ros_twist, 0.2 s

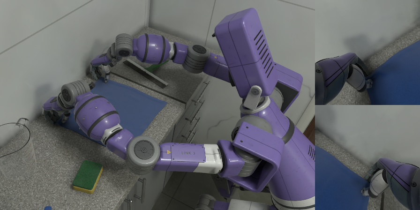R 772 22 16, 0 0 -100, 100 5 0, 27, tips 15 25 125, 21 68 126, 4 67 125, -13 67 121. L 757 295 15, 0 0 -100, -100 -4 0, 16, tips 16 -35 122, 21 -64 124, 4 -67 124, -12 -66 122. Camera 150 828 847, 28 -66 -69, -88 -46 8

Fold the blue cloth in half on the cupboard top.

right_twist: {linear: {x: 0.000, y: 0.000, z: 0.000}, angular: {x: 0.00, y: 0.00, z: 0.00}}
right_gripper: {position: 0.017}
right_thumb: {thumb_x: 0.000, thumb_y: 0.008, thumb_z: 0.003}
right_index: {index_x: 0.000, index_y: -0.019, index_z: 0.003}
right_middle: {middle_x: 0.000, middle_y: -0.019, middle_z: 0.000}
right_ring: {ring_x: 0.000, ring_y: -0.010, ring_z: 0.000}
left_twist: {linear: {x: 0.000, y: 0.000, z: 0.000}, angular: {x: 0.00, y: 0.00, z: 0.00}}
left_gripper: {position: 0.000}
left_thumb: {thumb_x: 0.017, thumb_y: -0.098, thumb_z: -0.061}
left_index: {index_x: -0.005, index_y: 0.066, index_z: -0.026}
left_middle: {middle_x: 0.000, middle_y: 0.043, middle_z: -0.010}
left_ring: {ring_x: 0.000, ring_y: 0.008, ring_z: 0.000}
